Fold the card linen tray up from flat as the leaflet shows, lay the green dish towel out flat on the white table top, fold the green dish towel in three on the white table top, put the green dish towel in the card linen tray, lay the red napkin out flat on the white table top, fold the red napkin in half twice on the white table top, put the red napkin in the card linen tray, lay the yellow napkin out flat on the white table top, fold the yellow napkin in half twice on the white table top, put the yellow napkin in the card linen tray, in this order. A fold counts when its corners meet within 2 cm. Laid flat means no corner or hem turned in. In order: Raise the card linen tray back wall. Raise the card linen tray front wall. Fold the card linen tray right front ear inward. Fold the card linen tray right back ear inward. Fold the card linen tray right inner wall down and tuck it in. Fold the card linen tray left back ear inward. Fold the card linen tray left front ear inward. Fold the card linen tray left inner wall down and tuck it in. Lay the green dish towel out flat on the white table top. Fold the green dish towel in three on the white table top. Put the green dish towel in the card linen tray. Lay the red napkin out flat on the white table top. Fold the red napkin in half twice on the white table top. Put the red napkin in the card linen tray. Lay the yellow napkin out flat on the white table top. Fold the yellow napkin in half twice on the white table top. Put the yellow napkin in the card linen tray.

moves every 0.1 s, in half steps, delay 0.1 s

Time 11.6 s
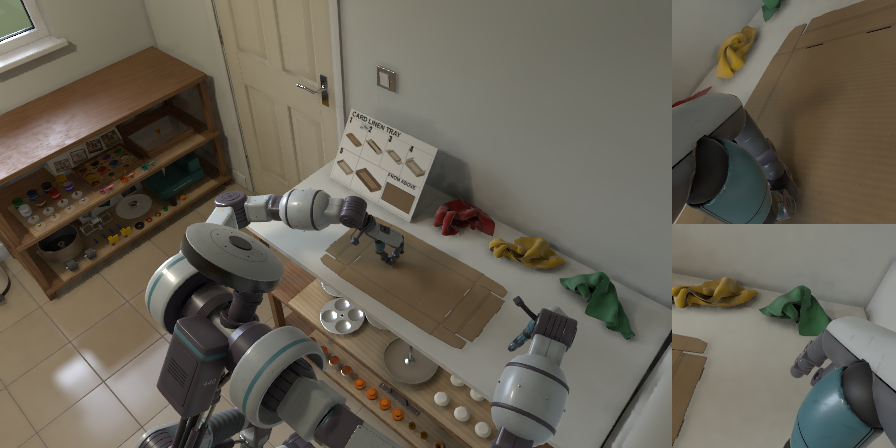C545 R612825462472593522582511556085t521486652i522629653m508554593e545804341 L524868571502600500400502501000t519447652i528437654m507439652e389831604

R496556580503498510500e530546554
R491554588501496508500e531542560 Li501521490
R486550595501494506500e532534566
R483546600499494506500e533528570
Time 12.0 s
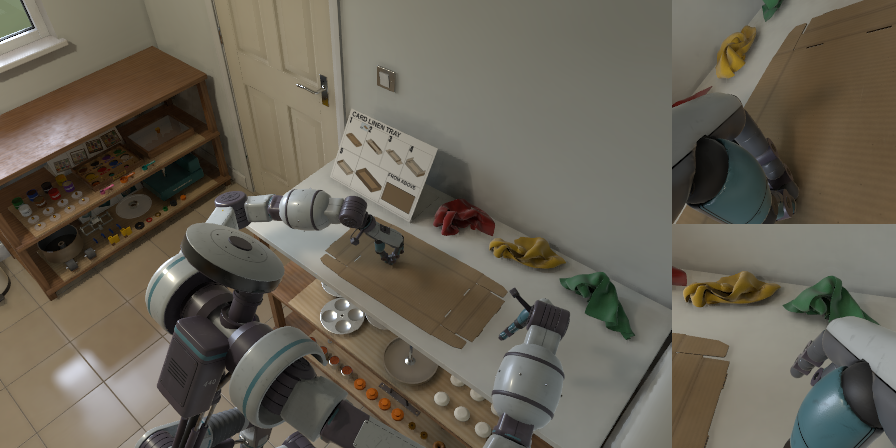C545 R610836478465591523579516559085t521486652i522629653m508554593e552814353 L524868571501600500400501501000t520447652i529437654m507439652e389831604

R477540601499494506500e533522574
R473532603499492504500e532516576
R470528606498492500500e530508578
R468522606496492499500e530502580
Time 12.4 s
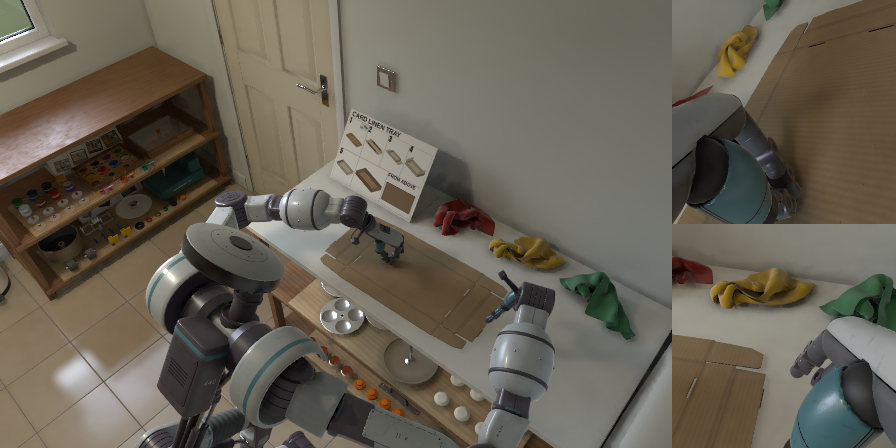C545 R604844499460589520575520563085t521486652i522629653m508554593e559819369 L524868571501600500400501501000t520447652i530437654m507439652e389831604

R465518604496492499500e529496583
R463512603495490497500e527490583
R462508599493490495500e523482582
R462506593493490493500e520476580
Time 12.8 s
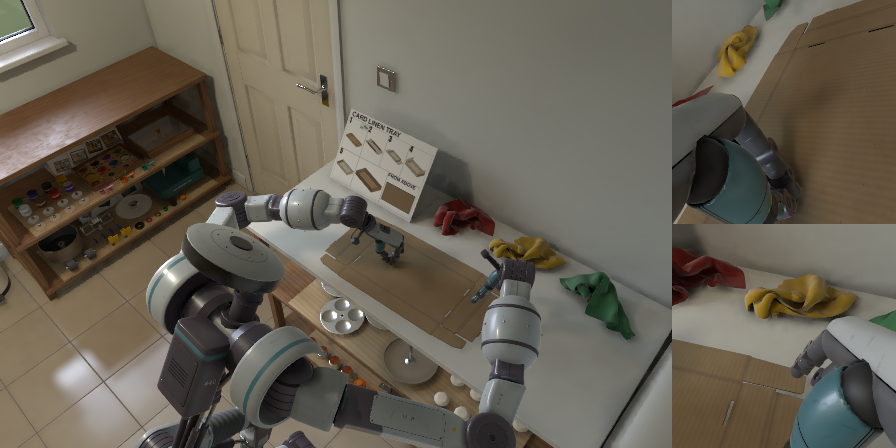C545 R597847520460591514571521567085t521486652i522629653m508554593e565818386 L524868571501600500400501501000t520447652i530437654m507439652e389831605

R463500589493492491500e518472578
R464500584492492489500e515468575
R464496580492492489500e511466573
R469494574494492489500e508462568
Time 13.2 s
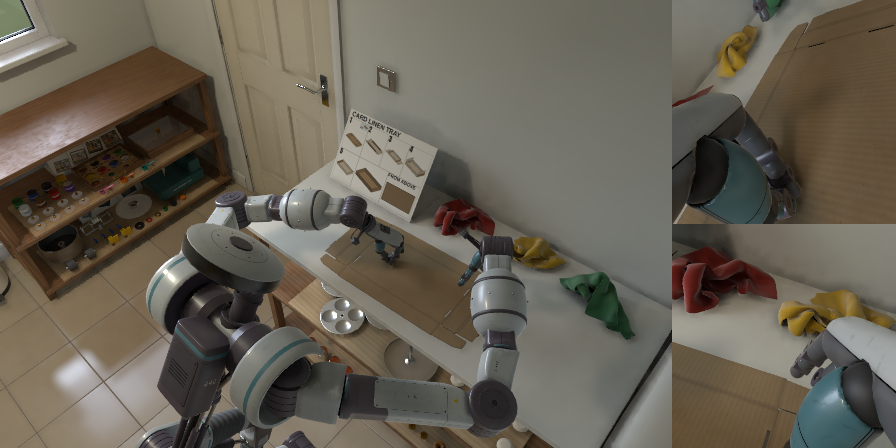C545 R589847538465593506568521570085t521486652i522629653m508554593e569813403 L524868571502600500400502501000t520447652i530437654m507439652e389831605

R470492567494494489500e506460564
R473492559492494487500e503460560
R476490554492494487500e503458556
R479490550494496487500e500460553
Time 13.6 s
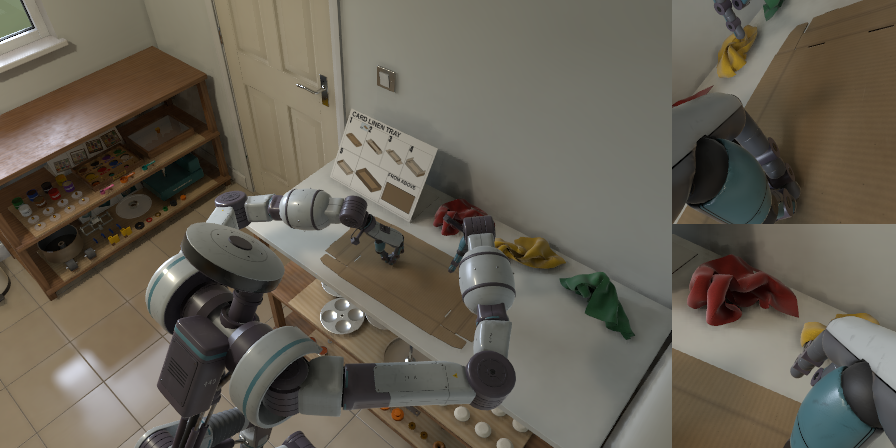C545 R583845551473596499566520572085t521486652i522629653m508554593e570805417 L524868571501600500400501501000t520447652i530437654m507439652e389831604

R481490545494496489500e499462545
R484486541494496489500e496460543
R487492532494496489500e496464539
R490488530496498488500e495466533 L497522496
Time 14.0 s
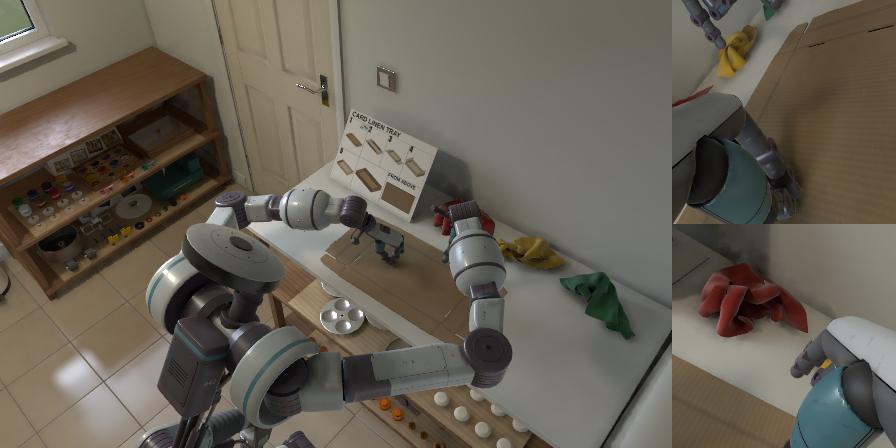C545 R580843559481598494566518573085t521486652i522629653m508554593e570797427 L524868571501600500400501501000t520447652i530437654m507439652e389831605

R492492526497498490500e496472527
R493494523497498490500e496474525 L497524496
R496496517497498492500e495478523
R498492514497500494500e496480513
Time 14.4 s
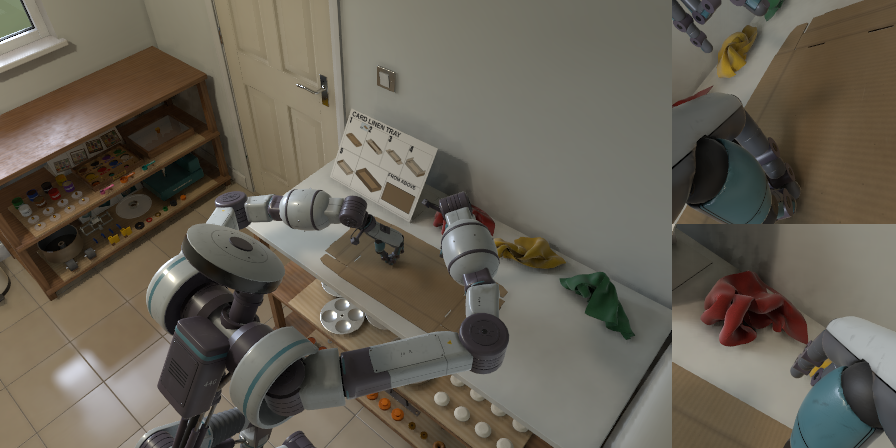C545 R578841564488599491566515574085t521486652i522629653m508554593e569790433 L524868571502600500400502501000t520447652i530437654m507439652e389831605

R498496510499500496500e498486510
R499500506
R501500504500498498500
hold
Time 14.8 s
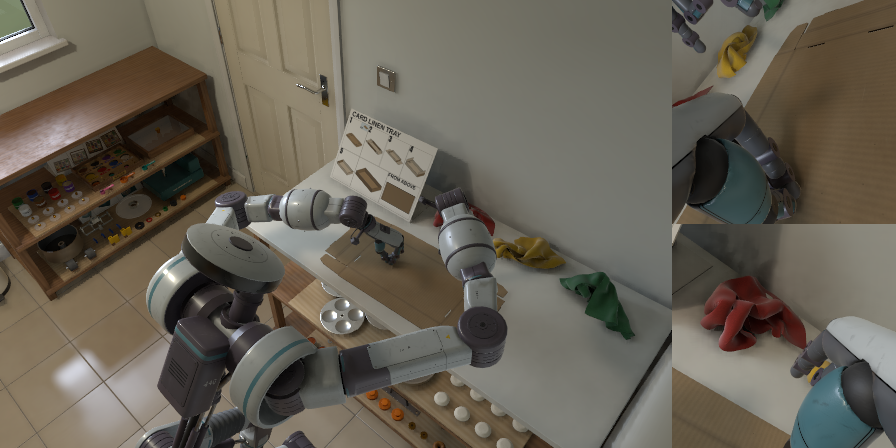C545 R578840566490599490566514574085t521486652i522629653m508554593e568787436 L524868571502600500400502501000t520447652i530437654m507439652e389831605

hold
R502502502
hold
R505504503
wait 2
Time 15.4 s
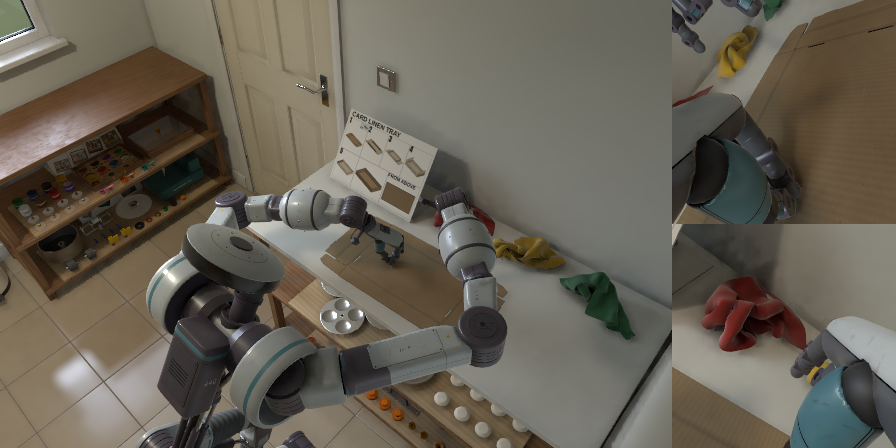C545 R578840566491599490565514574085t521486652i522629653m508554593e568787436 L524868571502600500400502501000t520447652i530437654m507439652e389831605

hold
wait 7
R501510504t500504501i499496501
R501518506t500502500i499492502
R501522506t500504501
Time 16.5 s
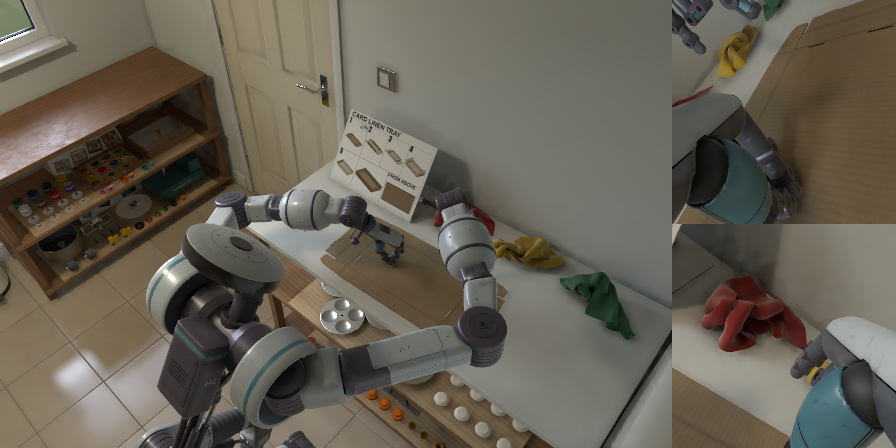C545 R578841566491599490565514574082t521488652i522627653m508554593e568788436 L524868571502600500400502501000t520447652i530437654m507439652e389831605

R501522506t500505501i500494501
R499526508t500508501i500494500
R500530510t500508500i500493500
R500532510t500509500i500492500
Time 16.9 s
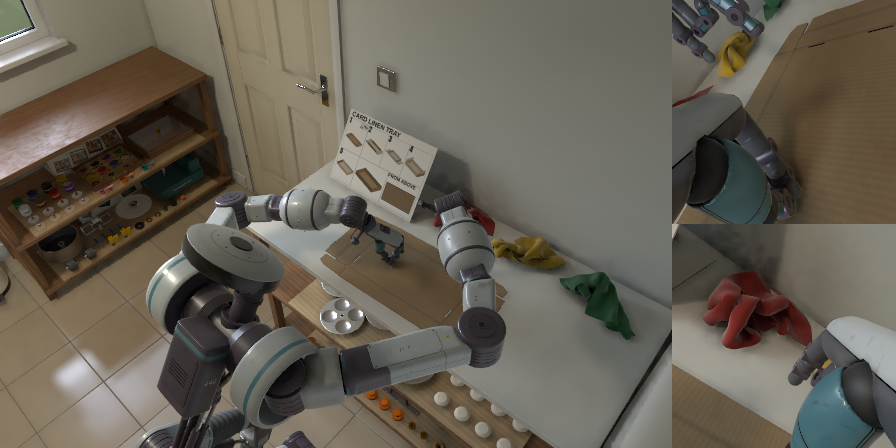C545 R577845567491599490565514574070t522495654i521618655m508554593e568790437 L524868571502600500400502501000t520447652i530437654m507439652e389831605

R500532510t500509500i500494500
R499534508t500510500i500493500e498508510
R501534508t500510499i500492499e498506510
R502530510t500510495i500490493
